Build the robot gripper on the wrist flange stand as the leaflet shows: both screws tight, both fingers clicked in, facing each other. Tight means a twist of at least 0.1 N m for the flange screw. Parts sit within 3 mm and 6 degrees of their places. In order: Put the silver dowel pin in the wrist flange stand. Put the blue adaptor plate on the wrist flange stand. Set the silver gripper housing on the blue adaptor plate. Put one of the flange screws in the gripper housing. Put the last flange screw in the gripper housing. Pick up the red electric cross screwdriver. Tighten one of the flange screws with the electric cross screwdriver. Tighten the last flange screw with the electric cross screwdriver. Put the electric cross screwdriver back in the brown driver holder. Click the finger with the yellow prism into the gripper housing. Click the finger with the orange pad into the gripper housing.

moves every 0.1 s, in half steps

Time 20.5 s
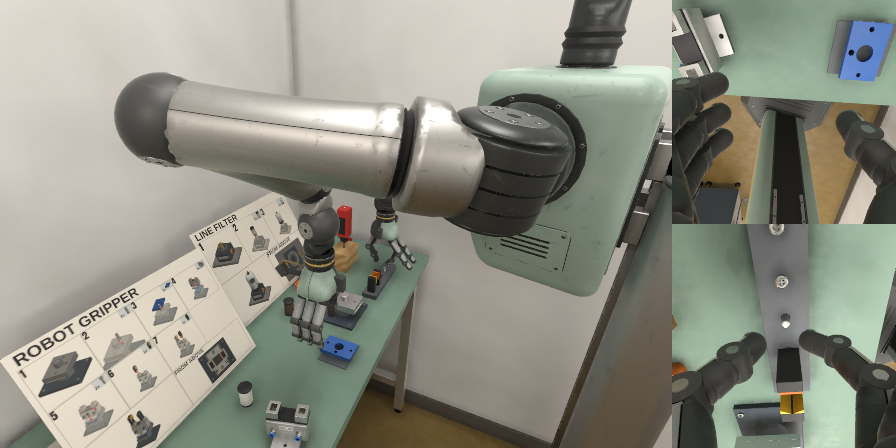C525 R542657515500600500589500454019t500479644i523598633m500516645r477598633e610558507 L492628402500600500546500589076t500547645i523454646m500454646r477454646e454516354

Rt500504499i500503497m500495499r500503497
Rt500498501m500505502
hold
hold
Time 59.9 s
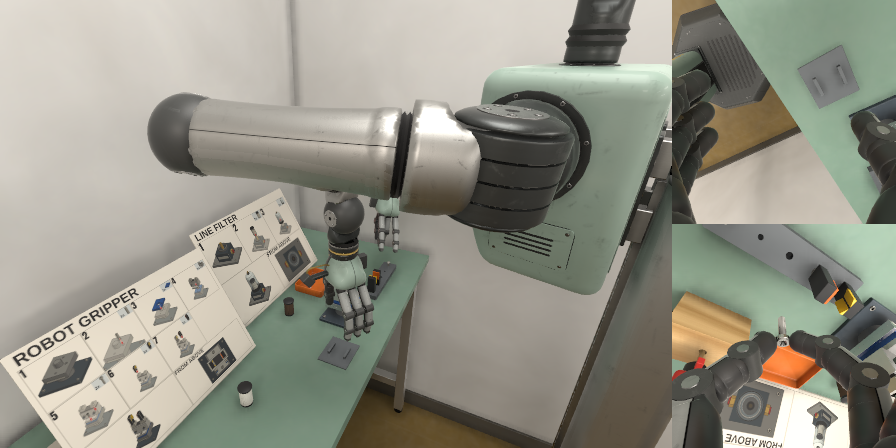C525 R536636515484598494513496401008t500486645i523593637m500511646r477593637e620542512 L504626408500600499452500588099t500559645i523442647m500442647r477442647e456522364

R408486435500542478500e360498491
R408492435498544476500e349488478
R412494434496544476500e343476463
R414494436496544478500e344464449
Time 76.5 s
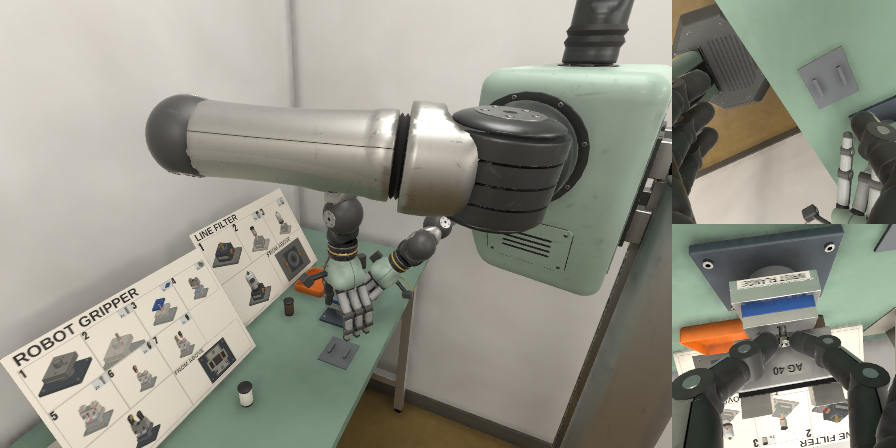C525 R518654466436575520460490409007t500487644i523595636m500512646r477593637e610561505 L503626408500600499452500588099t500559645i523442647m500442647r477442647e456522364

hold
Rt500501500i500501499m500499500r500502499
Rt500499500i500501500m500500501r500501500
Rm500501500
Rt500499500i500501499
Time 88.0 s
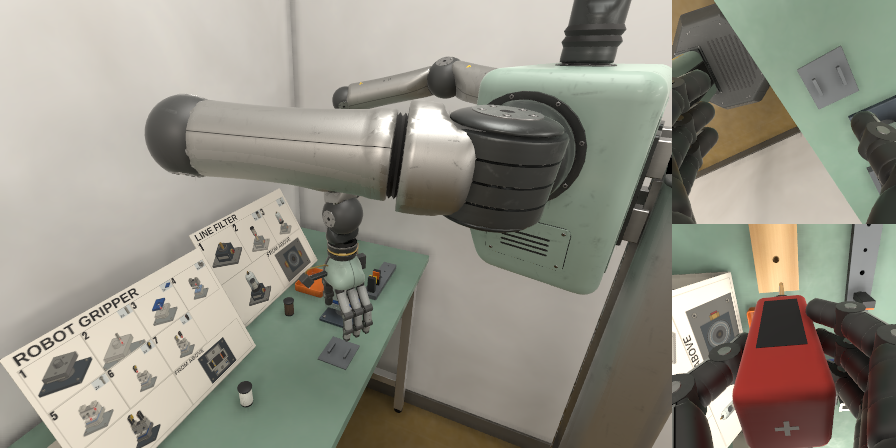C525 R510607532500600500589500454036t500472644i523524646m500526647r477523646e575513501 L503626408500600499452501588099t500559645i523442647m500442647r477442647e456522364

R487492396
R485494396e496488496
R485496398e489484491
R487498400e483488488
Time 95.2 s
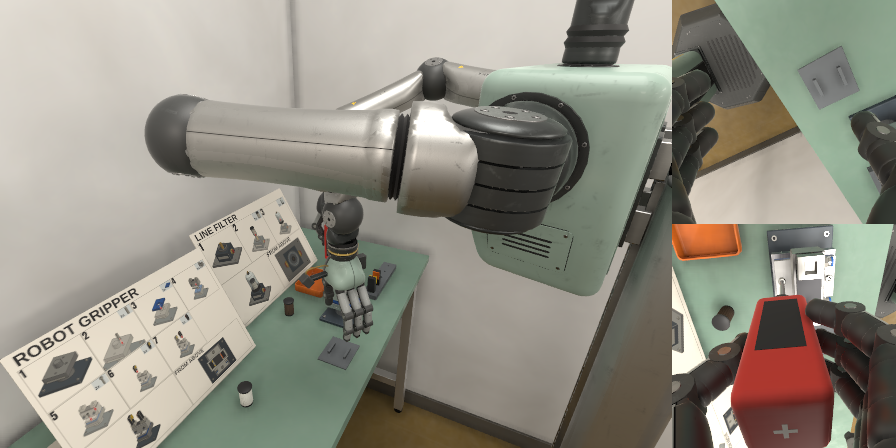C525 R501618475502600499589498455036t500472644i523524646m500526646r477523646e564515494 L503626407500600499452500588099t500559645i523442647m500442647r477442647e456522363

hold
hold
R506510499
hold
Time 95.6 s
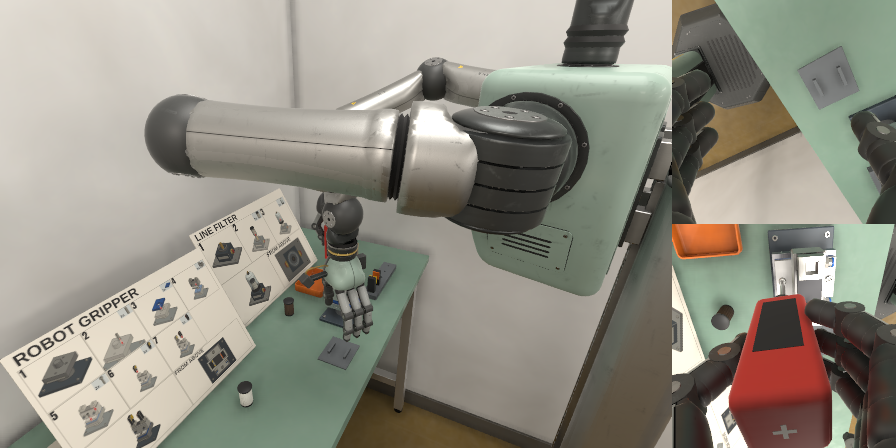C525 R501618475502600499590498456036t500472644i523523646m500526646r477523646e564515494 L503626407500600499452500588099t500559645i523442647m500442647r477442647e456522363

R506508499
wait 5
R504510500
hold
hold
hold
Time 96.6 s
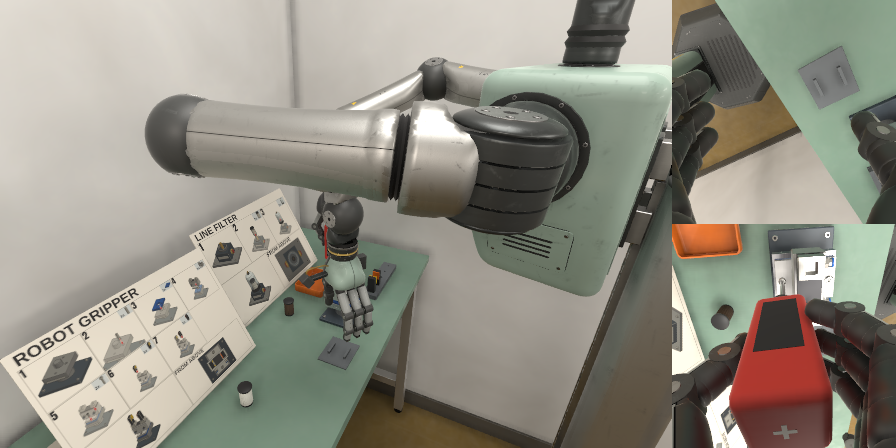C525 R501618475502600499590498456036t500472644i523523646m500526646r477523646e564515494 L503626407500600499452500588099t500559645i523442647m500442647r477442647e456522363

R506508499
hold
hold
hold
R504504500500496500500
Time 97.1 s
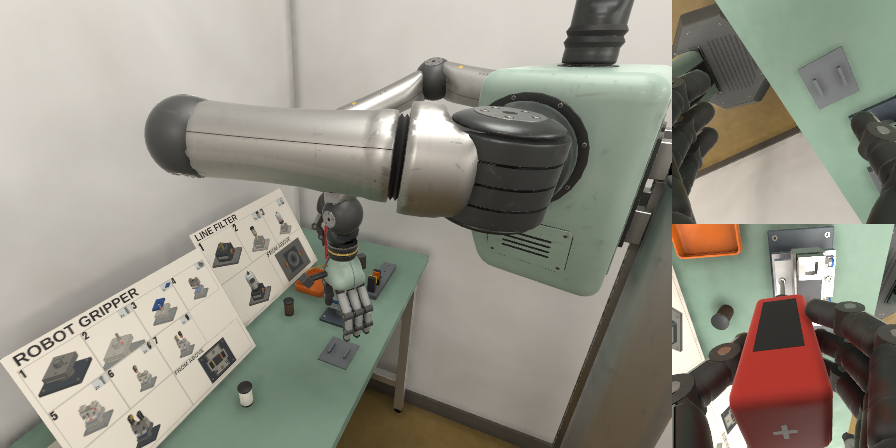C525 R501618475501600499590498457036t500472644i523523646m500526646r477523646e564515494 L503626407500600499452500588099t500559645i523442647m500442647r477442647e456522363

R504498500500490500500
R504488500500494500500
R504474498
R504446498500506500500
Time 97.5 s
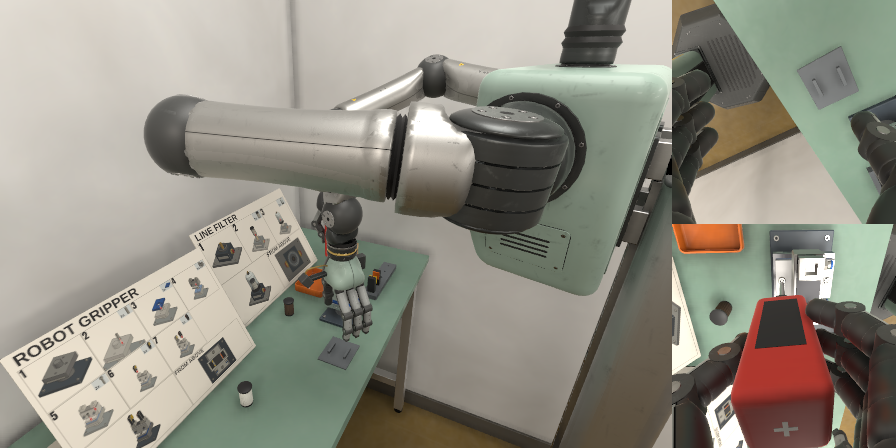C525 R501615475502600499592498460036t500472644i523524646m500526646r477523646e565513494 L503626408500600499452501588099t500559645i523442647m500442647r477442647e456522363

R509428495500510500500
R526426484500510500500
R546440476500508500500e531452509
R563470468e535460511
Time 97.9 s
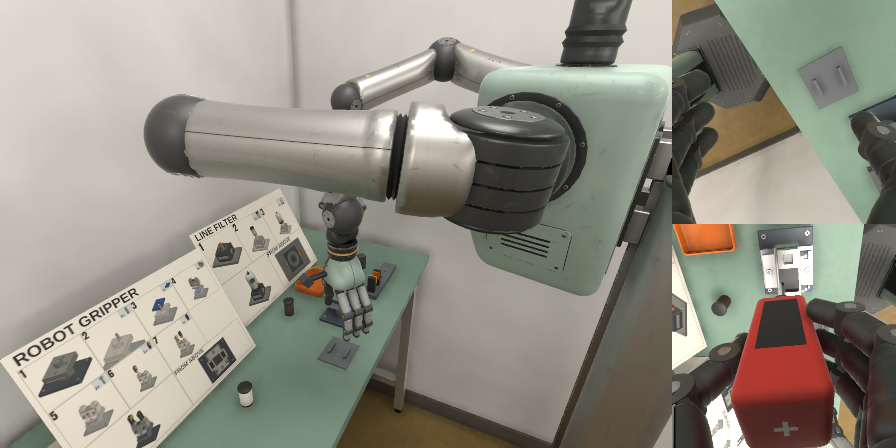C525 R508601472501600499589498454036t500472644i523524646m500526646r477523646e570504496 L503626407500600499452500588099t500559645i523442647m500442647r477442647e456522363

R572504464e533488517
R551540475e511522513
R521560490e493538507
R504552498e488532501
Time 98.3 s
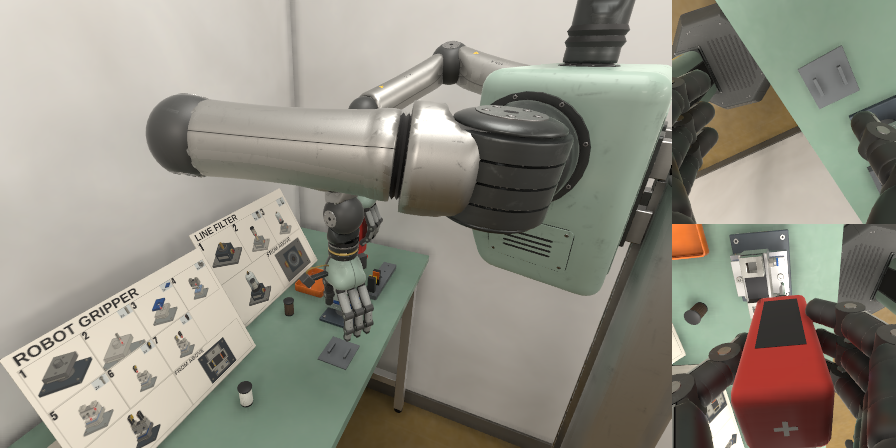C525 R516610468502600499589498454036t500472644i523524646m500526646r477523646e574506499 L503626408500600499452500588099t500559645i523442647m500442647r477442647e456522363

R500532498e490520499
R502512496500502500500e492510497
hold
hold
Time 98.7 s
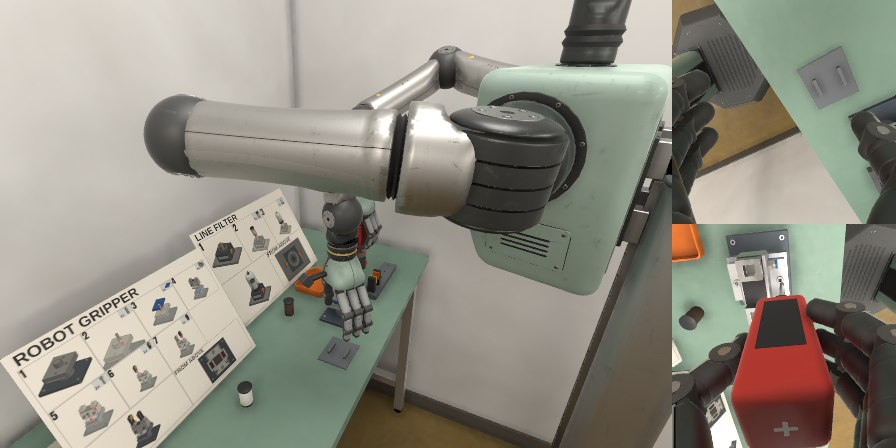C525 R516613467502600499588498453036t500472644i523524646m500526646r477523646e573508499 L503626408500600499452500588099t500559645i523442647m500442647r477442647e456522364

hold
R500502502
R500508504500500502500
hold
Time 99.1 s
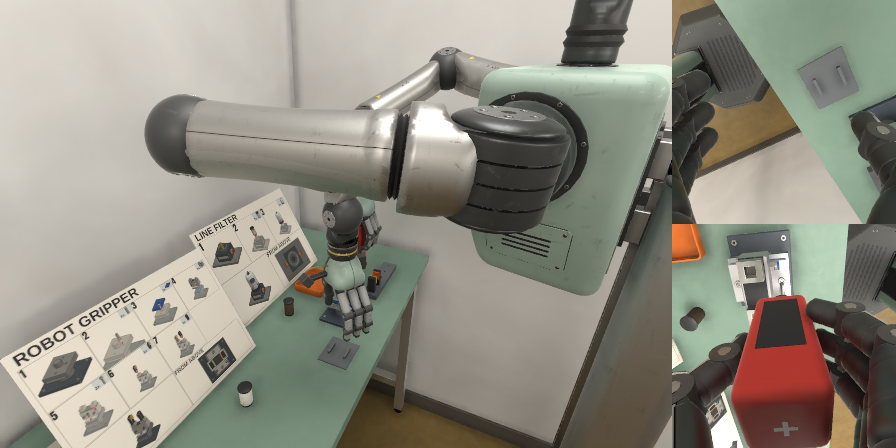C525 R516615468501600499588498453036t500472644i523524646m500526646r477523646e573509499 L503626408500600499452501588099t500559645i523442647m500442647r477442647e456522364

hold
hold
R502498496
R502502498
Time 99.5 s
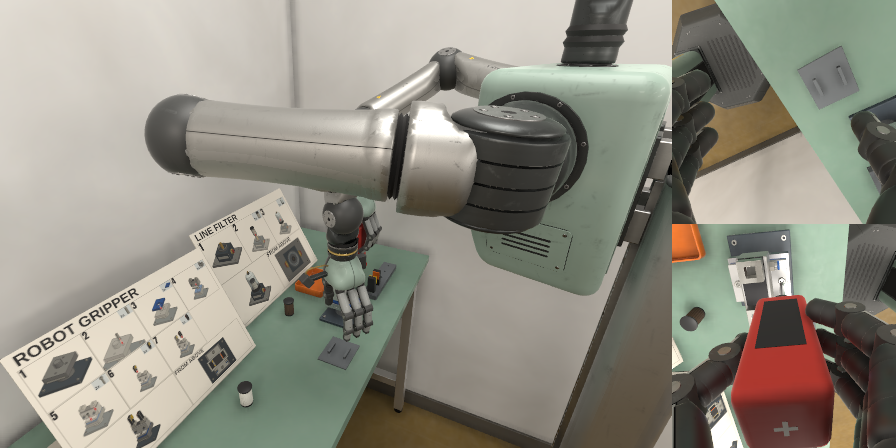C525 R516615468501600499588498453036t500472644i523524646m500526646r477523646e573509499 L503626408500600499452500588099t500559645i523442647m500442647r477442647e456522364

R502506498
R502508498
R502508498
R504508498
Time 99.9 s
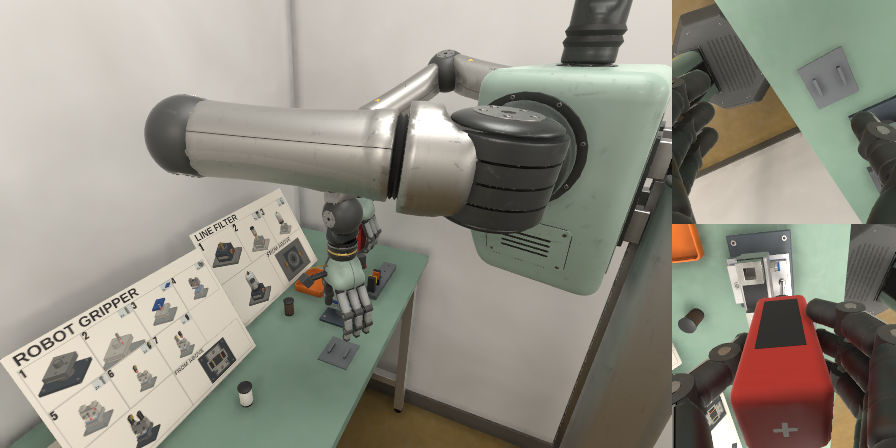C525 R516617468501600499588498453036t500472644i523524646m500526646r477523646e573510499 L503626408500600499452500588099t500559645i523442647m500442647r477442647e456522364

R504510498
hold
hold
R502506500
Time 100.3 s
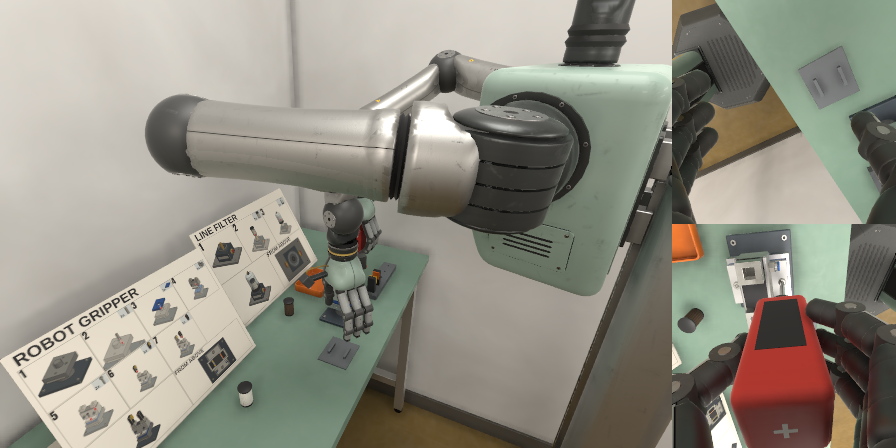C525 R516617468501600499589499454036t500472644i523524646m500526646r477523646e573511499 L503626407500600499452500588099t500559645i523442647m500442647r477442647e456522364

hold
R504508498
hold
hold
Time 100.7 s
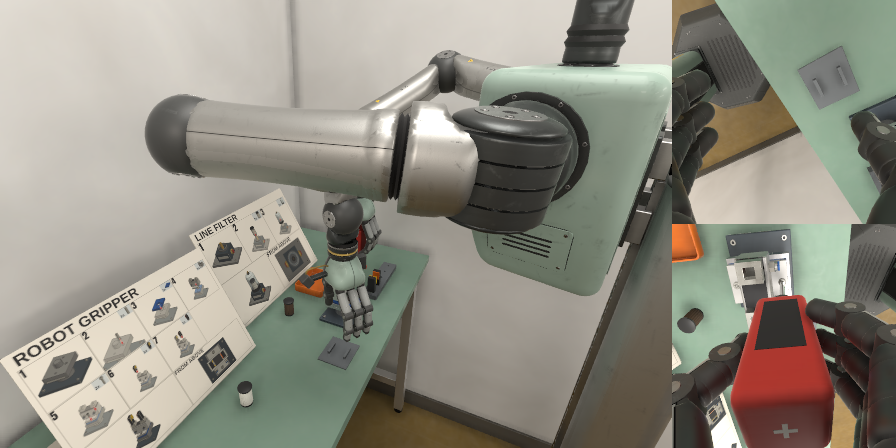C525 R516617468501600499589499454036t500472644i523524646m500526646r477523646e572511499 L503626407500600499452500588099t500559645i523442647m500442647r477442647e456522364

R504506500
hold
R504508500
hold
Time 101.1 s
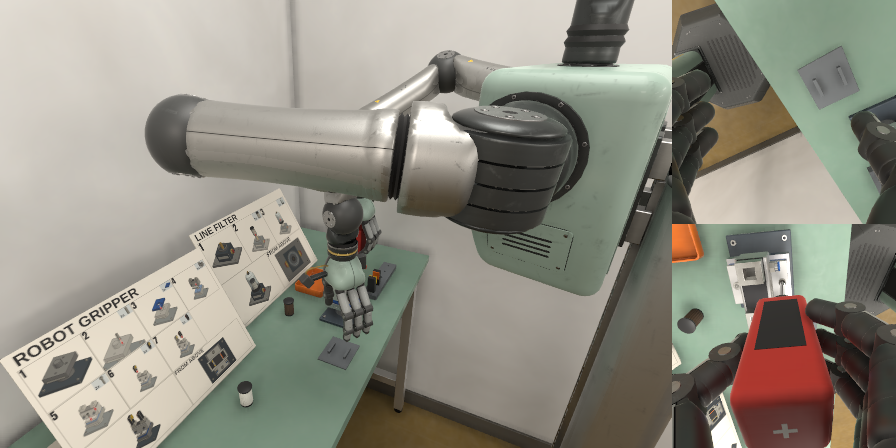C525 R516617468501600499589498454036t500472644i523524646m500526646r477523646e573511499 L503626407500600499452500588099t500559645i523442647m500442647r477442647e456522364

hold
hold
hold
hold
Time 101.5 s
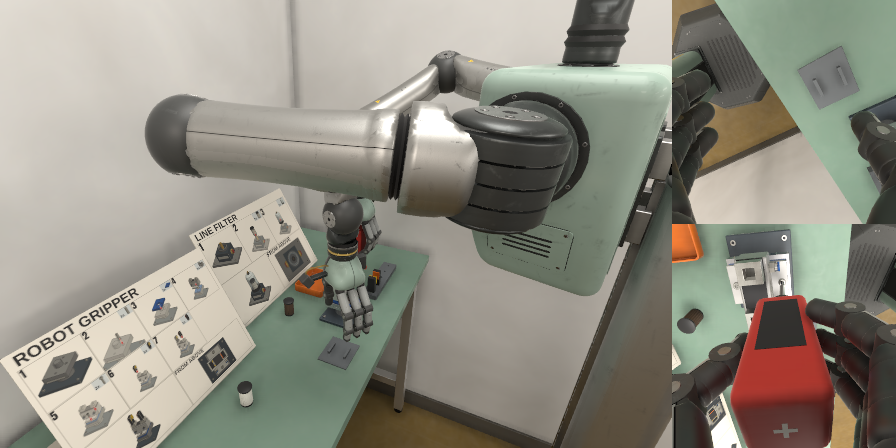C525 R516617468501600499589498454036t500472644i523524646m500526646r477523646e573511499 L503626407500600499452500588099t500559645i523442647m500442647r477442647e456522364

hold
R504508498
hold
hold
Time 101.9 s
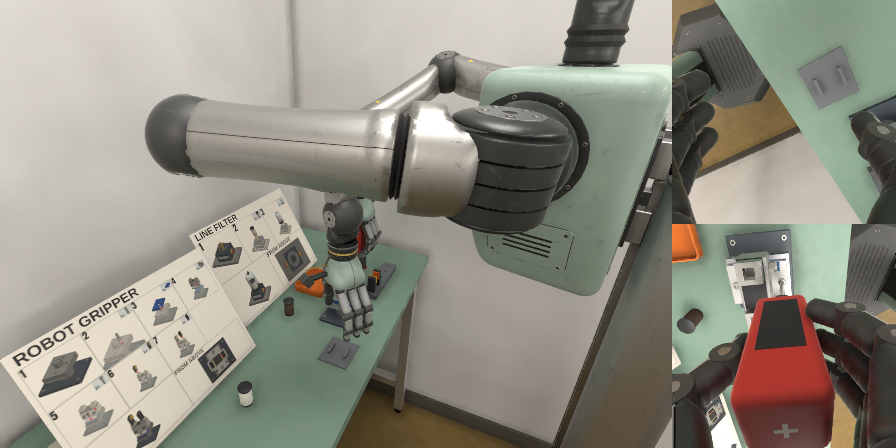C525 R516618468501600499589499454036t500472644i523524646m500526646r477523646e572511499 L503626407500600499452500588099t500559645i523442647m500442647r477442647e456522364

hold
hold
hold
hold
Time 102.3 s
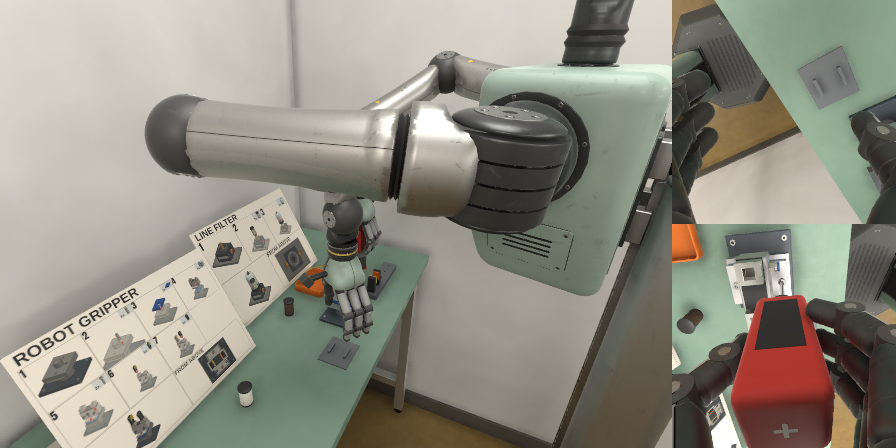C525 R516618468501600499589499454036t500472644i523524646m500526646r477523646e572511499 L503626407500600499452500588099t500559645i523442647m500442647r477442647e456522364

R504508500t500523493m500483495
hold
hold
hold
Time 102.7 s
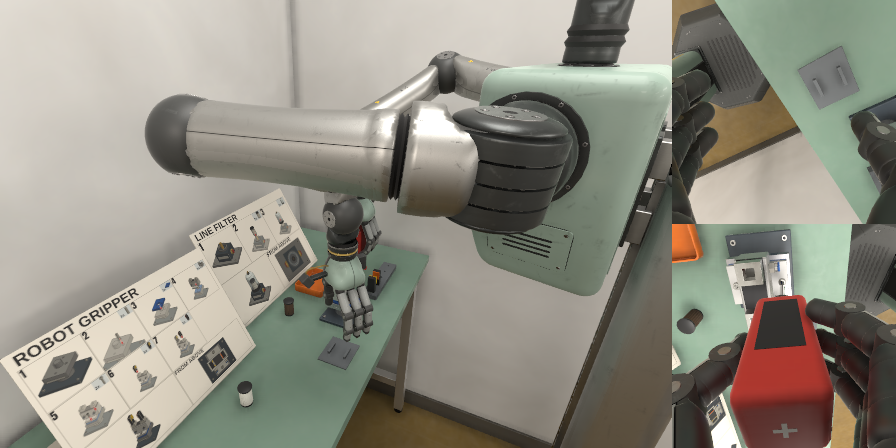C525 R516618468501600499589499454036t500472644i523524646m500526646r477523646e572511499 L503626407500600499452500588099t500559645i523442647m500442647r477442647e456522364

hold
hold
R504508498
hold
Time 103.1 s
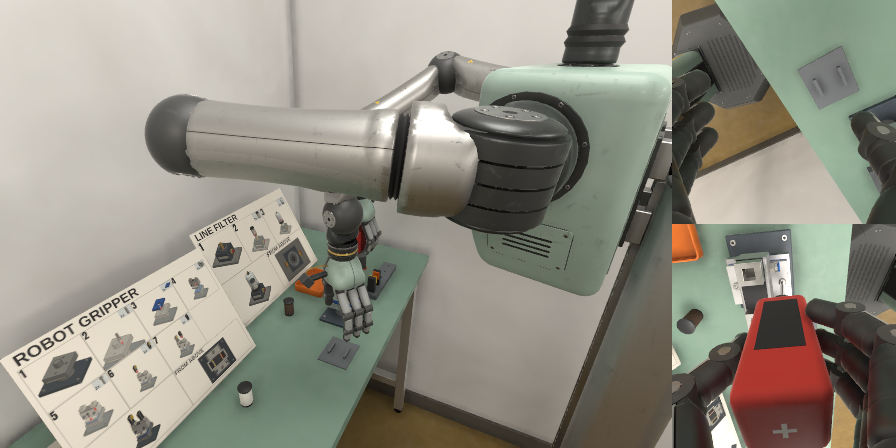C525 R516618468501600499589499454036t500472645i523524646m500526646r477523646e572511499 L503626407500600499452500588099t500559645i523442647m500442647r477442647e456522364

hold
hold
hold
hold
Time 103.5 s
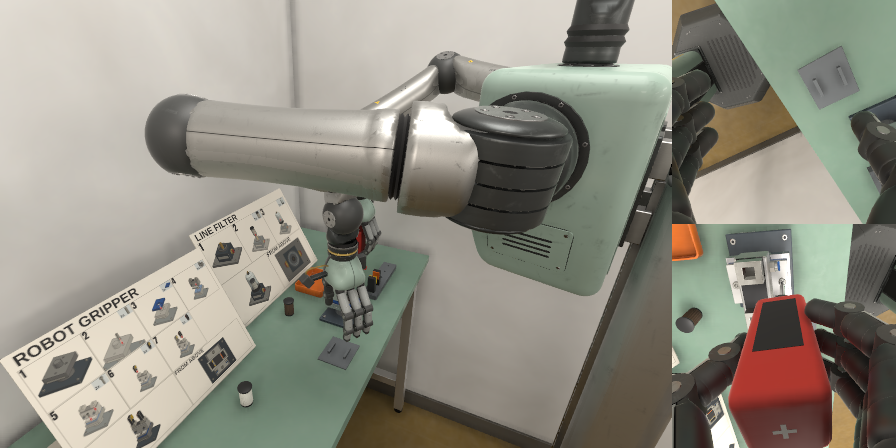C525 R516618468501600499589499455036t500472645i523523646m500526646r477523646e572511499 L503626407500600499452500588099t500559645i523442647m500442647r477442647e456522364

hold
hold
hold
hold
R504508500
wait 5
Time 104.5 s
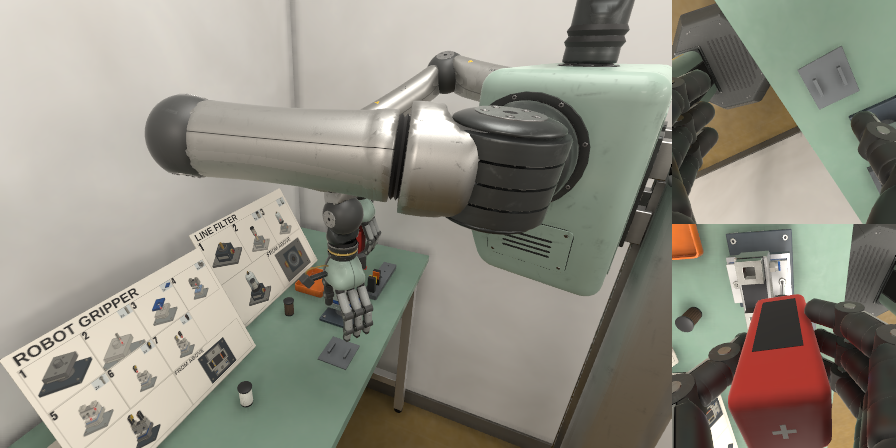C525 R516618468501600499589499455036t500472645i523523646m500526646r477523646e572511499 L503626407500600499452500588099t500559645i523442647m500442647r477442647e456522364

hold
hold
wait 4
R504502500500494500500
R504496500500488500500
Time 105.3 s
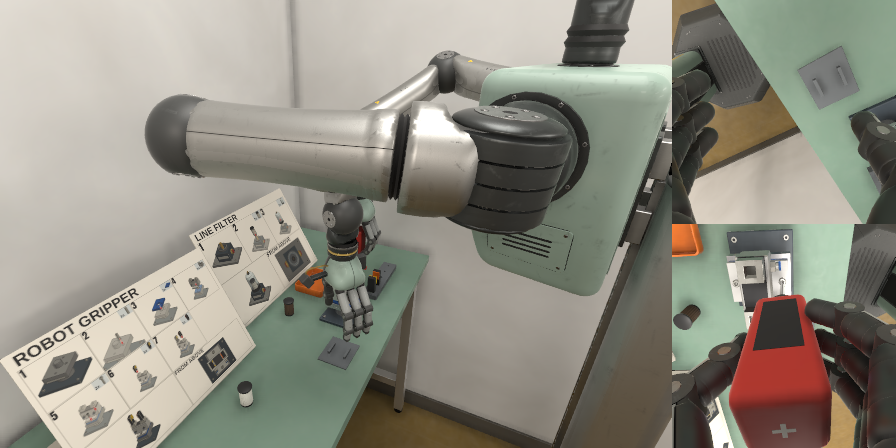C525 R516618468501600499591499459036t500472645i523523646m500526646r477523646e572511499 L503626408500600499452500588099t500559645i523442647m500442647r477442647e456522364

R504484500500492500500
R504468498
R504438496502506500500
R504416500502512500500
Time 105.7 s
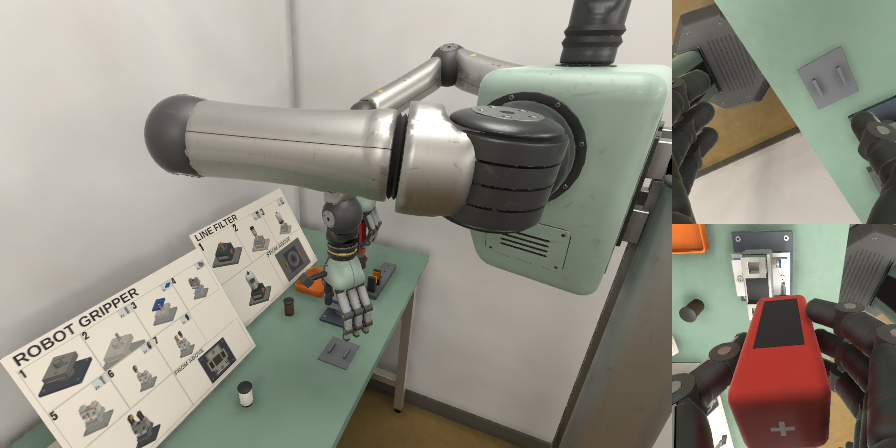C525 R516609468501600500591499459036t500472645i523523646m500526646r477523646e574507499 L503626408500600499452501588099t500559645i523442647m500442647r477442647e456522363

R502416522500512500500
R500428548500510500500
R497462578
R495492598t500523492i500490497m500484495r500490497e516494505
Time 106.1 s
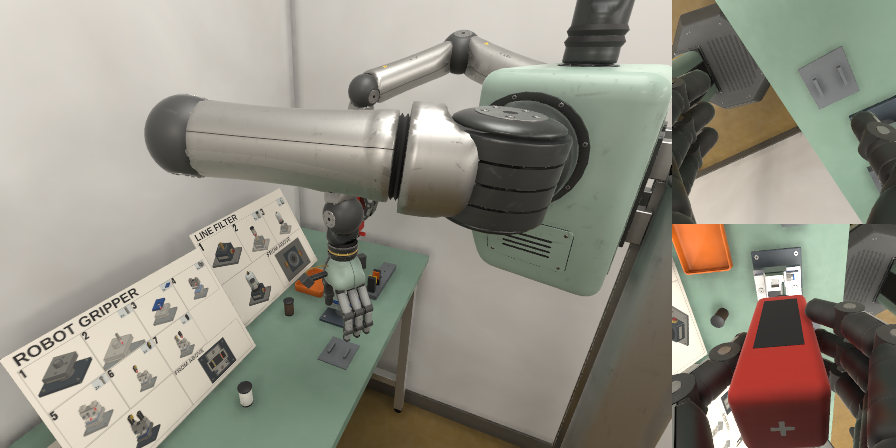C525 R515597478500600499588499453036t500472645i523523646m500526646r477523646e580500501 L503626407500600499452500588099t500559645i523442647m500442647r477442647e456522363

R496506608
R494508606502500500500
R496514604
R494516604
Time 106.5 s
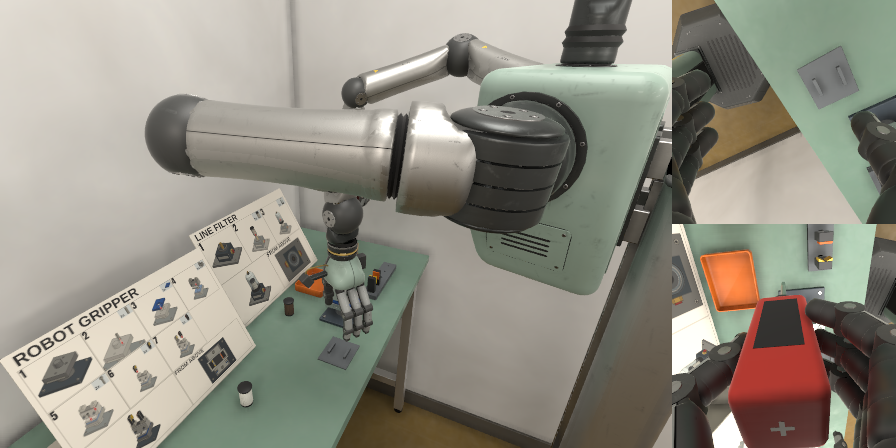C525 R513601505501600499588499453036t500472645i523523646m500526646r477523646e582501502 L503626408500600499452501588099t500559645i523442647m500442647r477442647e456522363

R495518602
R494522604
R494522604
R495522602
